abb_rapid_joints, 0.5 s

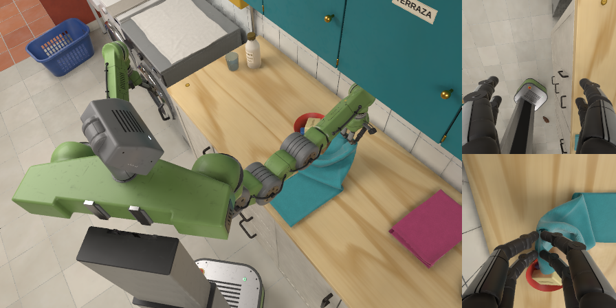R joints 39 50 26 24 138 122 -36, 563 -581 178, 2 -1 -100, -71 71 -2, 1, tips 19 -7 147, 18 10 148, -18 8 148, -18 -9 148. L joints 13 30 69 17 113 156 -133, 605 313 295, 0 0 -100, 60 -80 0, 126, tips 18 74 147, 18 -74 147, -18 -74 147, -18 74 147. Torso joints 824. Camera -333 -422 1395, 52 21 -83, 18 -97 -14
T_ROB_R: MoveAbsJ [38.5,50.0,25.6,24.2,138.0,121.9,-35.5], vmax, fine, tool0;
T_ROB_R: g_MoveTo 1.1;
T_ROB_R: Set_thumb [18.5,-7.0,147.4];
T_ROB_R: Set_index [18.4,10.1,147.5];
T_ROB_R: Set_middle [-18.4,7.6,148.1];
T_ROB_R: Set_ring [-18.4,-9.2,147.9];
T_ROB_L: MoveAbsJ [12.8,29.9,69.3,16.9,112.8,156.4,-133.1], vmax, fine, tool0;
T_ROB_L: g_MoveTo 126.1;
T_ROB_L: Set_thumb [18.4,74.0,146.6];
T_ROB_L: Set_index [18.4,-74.1,146.5];
T_ROB_L: Set_middle [-18.4,-74.1,146.5];
T_ROB_L: Set_ring [-18.4,74.1,146.5];
Set_torso [824.2];

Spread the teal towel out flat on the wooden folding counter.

T_ROB_R: MoveAbsJ [39.5,58.3,7.8,27.8,152.4,93.9,-22.5], vmax, fine, tool0;
T_ROB_R: g_MoveTo 0.0;
T_ROB_R: Set_thumb [18.4,2.3,143.4];
T_ROB_R: Set_index [18.4,-3.6,142.1];
T_ROB_R: Set_middle [-18.4,-7.1,141.7];
T_ROB_R: Set_ring [-18.4,5.0,141.5];
T_ROB_L: MoveAbsJ [12.8,30.0,69.3,16.7,112.8,156.5,-133.1], vmax, fine, tool0;
